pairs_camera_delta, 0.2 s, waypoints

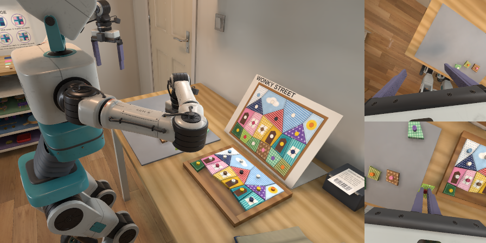R -8 83 1015, 0 86 51, 64 39 -66, 12. L -355 -279 1246, 0 85 52, 92 21 -34, 128. Base. Camera 1451, 0 -86 -52

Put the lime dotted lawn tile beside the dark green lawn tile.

R: position x=+17 y=+12 z=-20 rotation rx=+0.1 ry=-15.8 rz=-9.5 grip=-12 | L: position x=+1 y=+0 z=+0 rotation rx=-0.4 ry=+0.7 rz=+0.3 | base forward=+0 left=+0 turn_left=+0.0
